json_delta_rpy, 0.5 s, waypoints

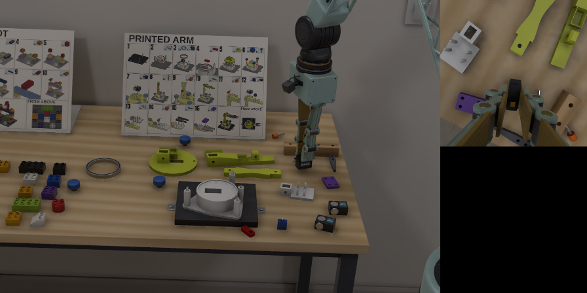R 336 -562 866, 0 0 -100, 36 -93 0, 19. Base. Camera 579 1164 1813, -1 -88 -48, -100 -1 4

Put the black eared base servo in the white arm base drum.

{"arm": {"position": {"x": 143.2, "y": 119.0, "z": 64.4}, "rotation": {"roll": 0.3, "pitch": -0.2, "yaw": -12.5}, "grip": 0.00}}
